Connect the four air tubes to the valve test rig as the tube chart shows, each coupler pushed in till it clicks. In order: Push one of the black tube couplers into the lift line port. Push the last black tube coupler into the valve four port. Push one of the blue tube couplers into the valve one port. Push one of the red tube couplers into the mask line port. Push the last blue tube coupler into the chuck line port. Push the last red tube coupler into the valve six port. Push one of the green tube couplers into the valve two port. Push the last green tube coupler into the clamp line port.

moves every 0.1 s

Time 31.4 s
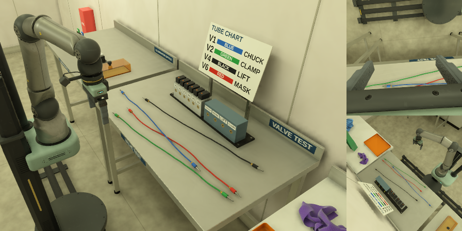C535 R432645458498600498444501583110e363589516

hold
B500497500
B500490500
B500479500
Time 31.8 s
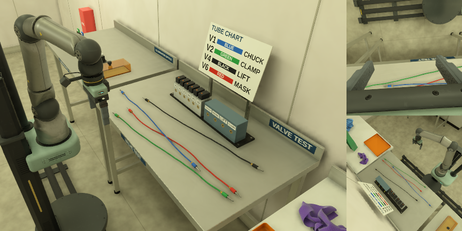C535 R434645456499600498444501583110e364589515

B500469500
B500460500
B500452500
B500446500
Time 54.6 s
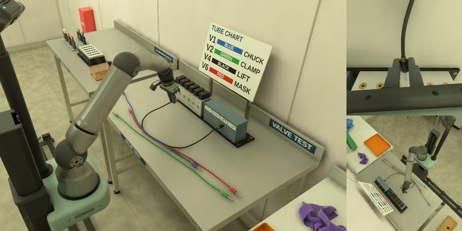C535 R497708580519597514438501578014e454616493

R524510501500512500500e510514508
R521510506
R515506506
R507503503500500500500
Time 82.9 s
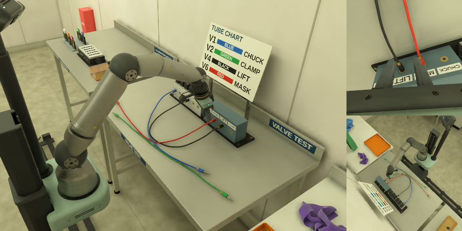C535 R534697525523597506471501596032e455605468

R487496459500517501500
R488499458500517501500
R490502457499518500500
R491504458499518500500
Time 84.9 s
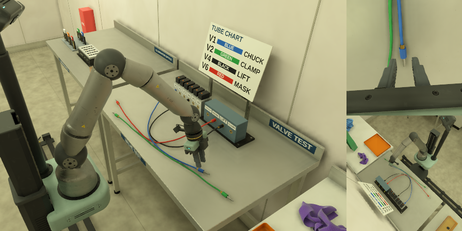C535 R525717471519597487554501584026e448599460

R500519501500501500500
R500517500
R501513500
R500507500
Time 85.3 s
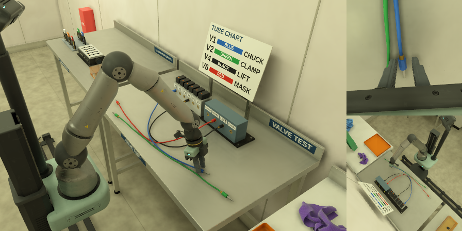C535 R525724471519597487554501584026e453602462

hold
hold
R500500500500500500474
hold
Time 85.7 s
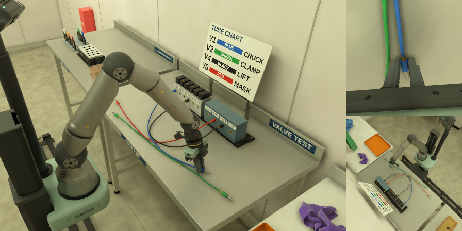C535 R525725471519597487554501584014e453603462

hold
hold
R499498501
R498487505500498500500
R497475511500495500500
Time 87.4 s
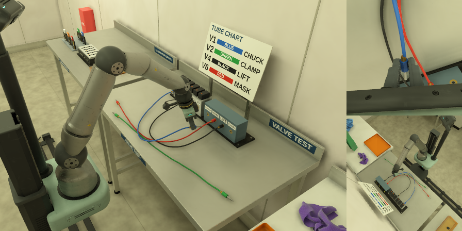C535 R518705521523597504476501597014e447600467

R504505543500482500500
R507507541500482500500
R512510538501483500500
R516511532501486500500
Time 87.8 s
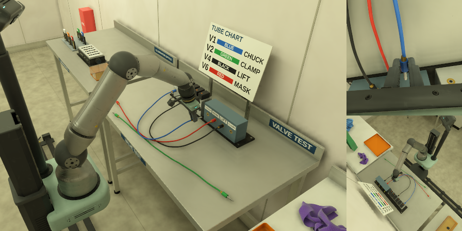C535 R522708539521597511451501587014e457608473

R517510524500492500500
R516508516500497499500
R510504508
hold
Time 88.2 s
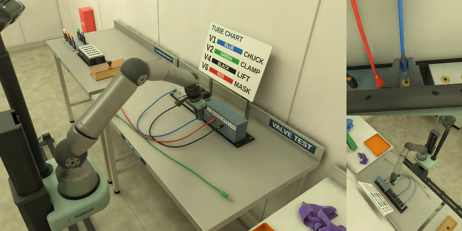C535 R528712547520597512444501583014e463615478

hold
R500500500
hold
R502501501
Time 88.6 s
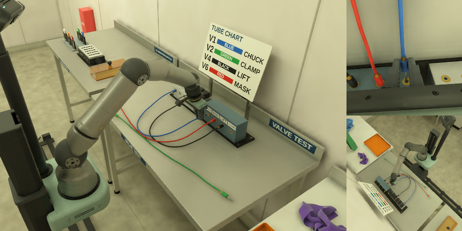C535 R528711547520597512444501583014e463615478

R503501503
R504501504
R504500503
R505500503
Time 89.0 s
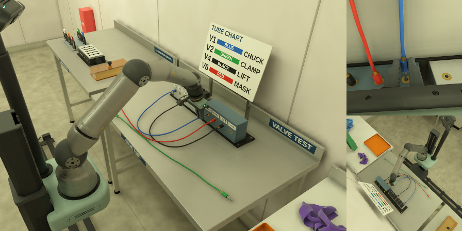C535 R530712549520597512444501583014e464616479

R504501503
R505501503
R505501503
R505501503
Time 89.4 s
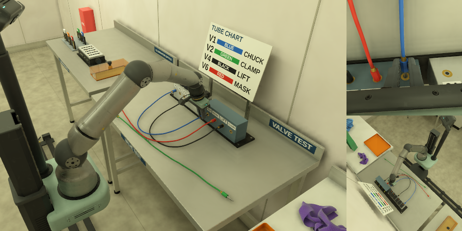C535 R532712550520597512444501583014e466618480

R505501503
R506501504
R506501504
R505501503
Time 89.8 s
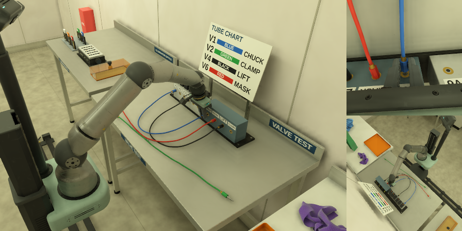C535 R534712551520597512444501583014e467619481

R506501504
R507501505
R508501505
R508501505
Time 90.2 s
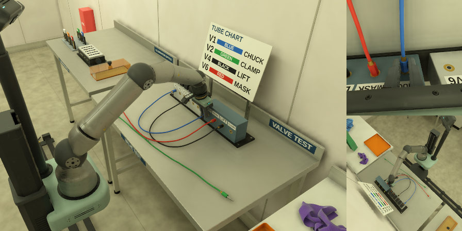C535 R535712552520597512444501583014e468621482

R508501505
R508501505
R509501505
R511501507
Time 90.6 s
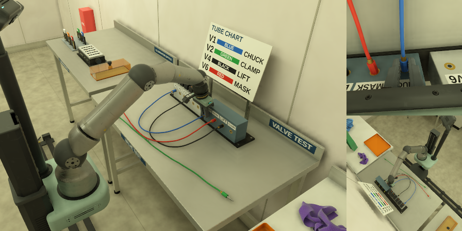C535 R536712553518598511444501583014e469623483

R501501501500500500500
R501501501502500498500
hold
hold
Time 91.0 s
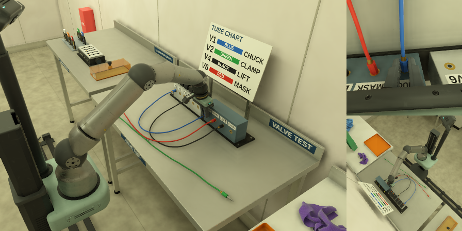C535 R536712553519597512444501583014e468622482

R502501501500500500500
hold
R500500500
hold
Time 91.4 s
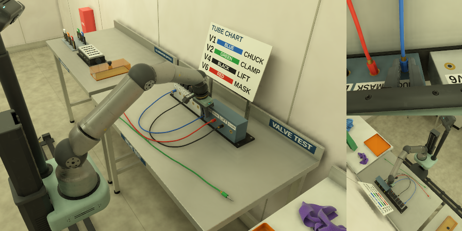C535 R536712553519597512444501583014e468622482

hold
hold
R500500500500500500518
hold
hold
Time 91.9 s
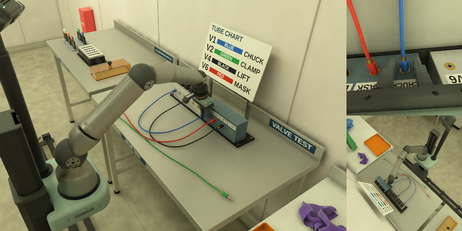C535 R536712553519597512444501583032e468622482

hold
hold
R498491499501500499500
R493478498501499499500
R480472499500494500500
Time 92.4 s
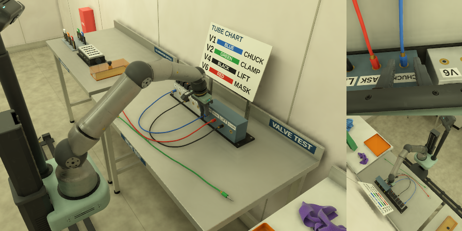C535 R533705552520597513443501582032e466619480

R467474501500488500500
R457479505500484500500
R451485508500483500500
R449491513500483500500
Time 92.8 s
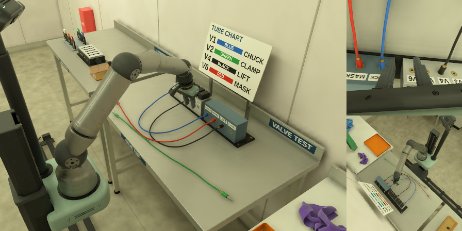C535 R514697555517597518425501566032e457608475

R448493516500483501500
R448496519499483501500
R449499520499483500500
R450500521500483500500
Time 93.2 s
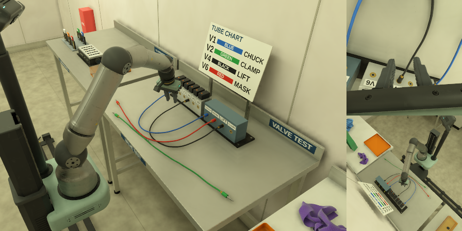C535 R491696563512597521410502544032e449603475

R450501521500483501500e495498503
R451502521500483501500
R451503522500483500500
R450503523500483500500
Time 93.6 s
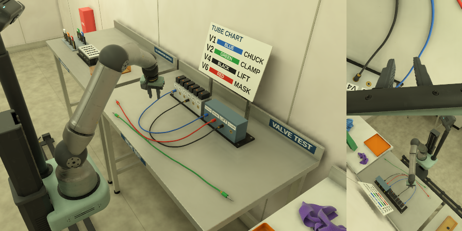C535 R469697573506597523402501519032e447603478

R452504523500483501500
R453505524500483501500
R452506525500483500500
R452507525500483500500
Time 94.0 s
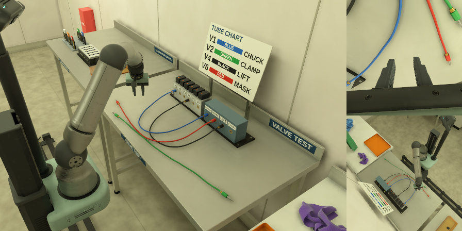C535 R447699584499597523400501492032e445605485

R453509525500483500500
R454511525501483500500
R455512525501483500500
R460513523500485500500e501519527
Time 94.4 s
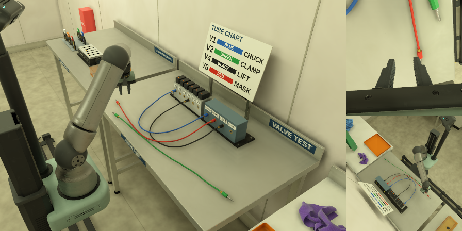C535 R427704595493597522406501466032e444611497

R465515519500487500500e501519525
R474517514500490501500e499516521
R482519511500493501500e498514517
R491515506500496500500e499509510
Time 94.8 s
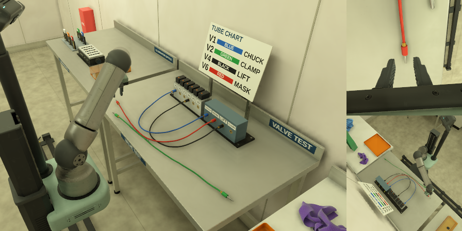C535 R417712601490597521411500454032e444619507

Re500503503
hold
hold
R500510501501501500500
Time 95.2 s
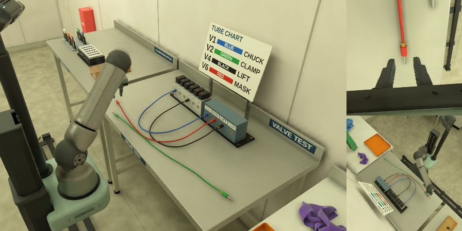C535 R416713601490597521411501454032e444620508

R500520502
R500522502500501500500
R500520501
R501517500500501500500
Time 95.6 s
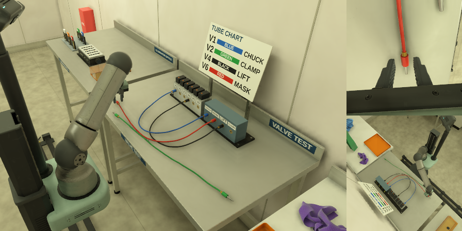C535 R417722602490597521411501455032e444623511

R500513500
R500507500
hold
hold
hold
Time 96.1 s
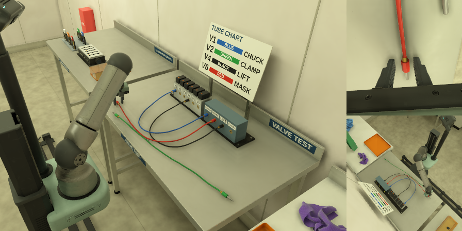C535 R417725602490597521411501455032e444624512

R500500500500500500468
hold
hold
hold
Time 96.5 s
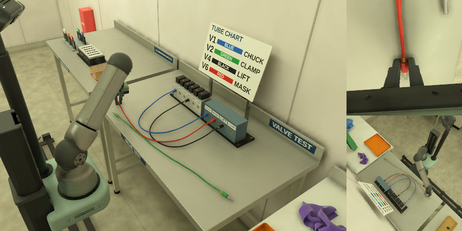C535 R417725602490597521411501455014e444624512

R500498499
R505488496500502500500
R512476493500505500500
R522473486500510500500
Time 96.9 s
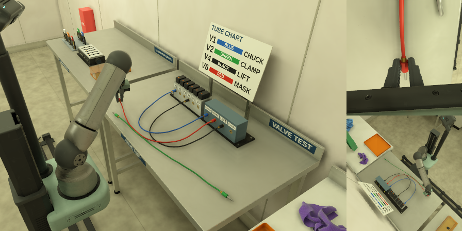C535 R420718599492597522408501461014e444621509

R532477481500515500500
R538481479500518500500
R539484478499519500500
R540487478499519500500e503485476
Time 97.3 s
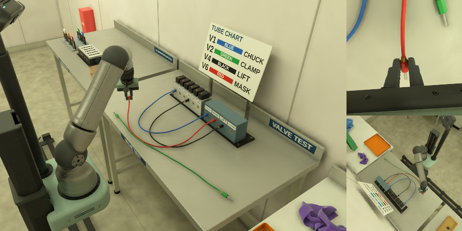C535 R437709590498597524401501487014e444611497

R541490478500519500500
R542492478500518500500
R542492478499518500500
R542494478499519500500
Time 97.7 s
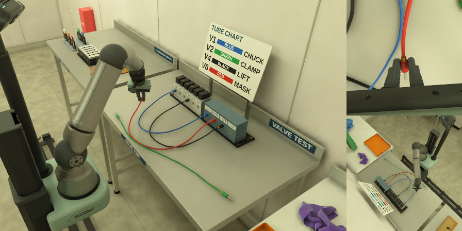C535 R456706580504597523401501516014e445606488

R543496479500519500500
R544497479500518500500
R544498479500518500500
R544499481500519499500
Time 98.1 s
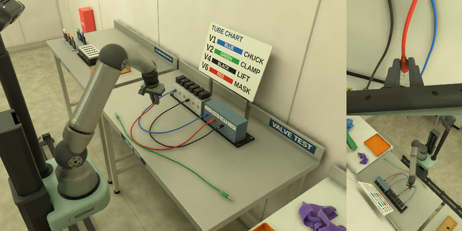C535 R475705570511597521410500544014e445604482

R544501482500519499500
R545502484500519500500
R545503485500518500500
R544505487500518500500
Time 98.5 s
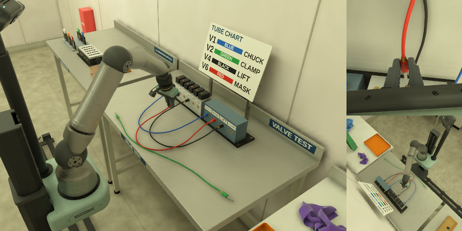C535 R495706563516597517426500568014e448605482

R544507490499518499500
R541509495499517499500
R536510501500514500500
R529510505e518518508
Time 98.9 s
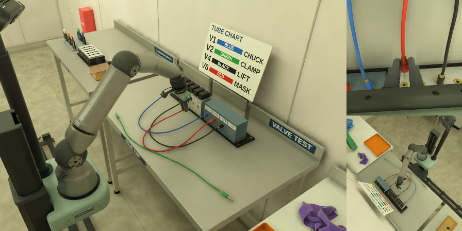C535 R512710562519597512444501583014e455612486

R522508508500502499500
R512504505
hold
hold
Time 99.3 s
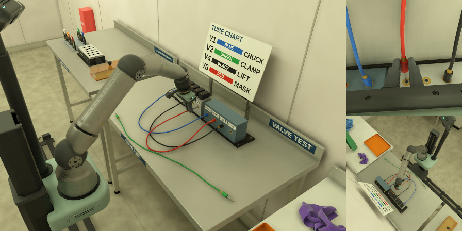C535 R516711564520597512444501583014e459616489

R500500500
R502500501501500499500
R503500502502500499500
R502500502501500499500
R502500501
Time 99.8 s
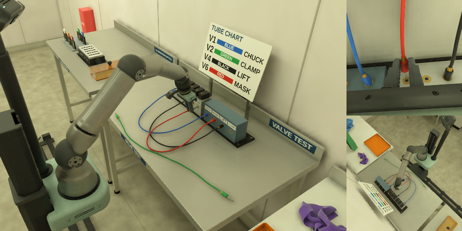C535 R517712565522597513444501583014e459616488

R503500502
R504501503
R504501503
R504500503
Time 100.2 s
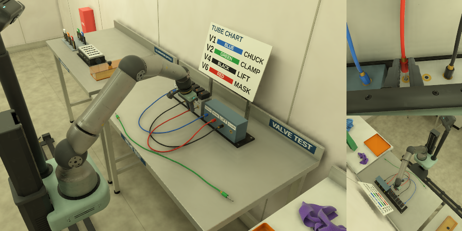C535 R519712566522597513444501583014e459617489

R505500503
R505500503
R505500502
R505500503
